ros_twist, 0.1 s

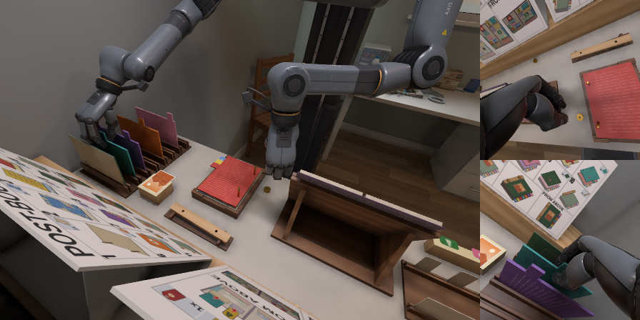R 678 -323 134, 7 1 -100, 98 17 7, 8, tips 17 34 124, 25 58 125, 6 59 125, -13 40 67. L 447 96 140, -39 -20 -90, -71 -55 43, 10, tips 17 -33 124, 25 -60 124, 6 -61 125, -14 -61 121. Base. Camera 861 274 513, -64 -43 -64, -61 79 8

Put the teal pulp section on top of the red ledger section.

right_twist: {linear: {x: 0.000, y: 0.000, z: 0.000}, angular: {x: 0.00, y: 0.00, z: 0.00}}
right_gripper: {position: 0.000}
right_thumb: {thumb_x: 0.000, thumb_y: 0.013, thumb_z: 0.000}
right_index: {index_x: -0.011, index_y: -0.023, index_z: 0.003}
right_middle: {middle_x: 0.000, middle_y: -0.012, middle_z: 0.000}
right_ring: {ring_x: 0.000, ring_y: 0.000, ring_z: 0.000}
left_twist: {linear: {x: 0.000, y: 0.000, z: 0.000}, angular: {x: 0.00, y: 0.00, z: 0.00}}
left_gripper: {position: 0.011}
left_thumb: {thumb_x: 0.000, thumb_y: 0.000, thumb_z: 0.000}
left_index: {index_x: 0.000, index_y: 0.000, index_z: 0.000}
left_middle: {middle_x: 0.000, middle_y: 0.000, middle_z: 0.000}
left_ring: {ring_x: 0.000, ring_y: 0.000, ring_z: 0.000}
cmd_vel: {linear: {x: 0.000, y: 0.000}, angular: {z: 0.00}}
